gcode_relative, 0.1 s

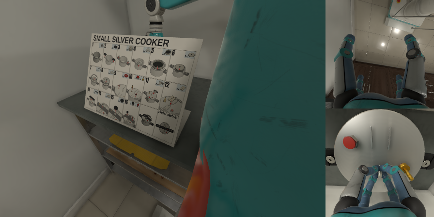R 443 -575 139, 0 0 -100, 79 -61 0, 2, tips 0 -7 122, 7 0 123, 0 8 123, -8 0 123. L 302 298 155, 0 0 -100, -50 -87 0, 126, tips 0 73 123, 73 0 123, 0 -73 123, -73 0 123. Base. Head -60 38. Camera 120 -75 295, 39 -68 -62, -87 -50 0

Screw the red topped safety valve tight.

T1 G91 G1 X0.2 Y-0.6 Z-1.1 A0.0 B0.0 C0.0 S0.0
